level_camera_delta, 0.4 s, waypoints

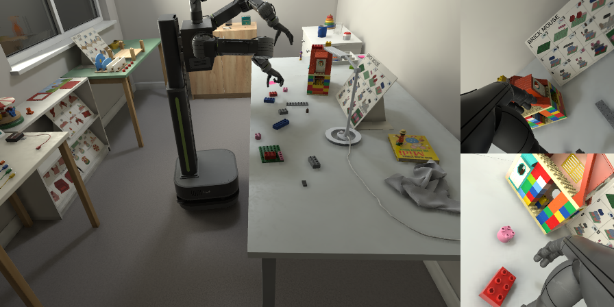R 229 709 1817, -1 100 -1, 100 1 8, 65, tips 13 1 104, 20 78 106, 6 78 106, -8 34 55, -18 33 50. L 266 456 1781, 0 100 0, -100 0 -8, 81, tips 13 10 103, 18 -89 104, 3 -90 105, -11 -90 102, -24 -88 86. Base. Camera 1527, -3 55 84, 100 6 0

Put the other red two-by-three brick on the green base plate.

R496558520501500499501t500499500i500500500m500500500r500501499l500500500 L500500499500500500500 B500500500
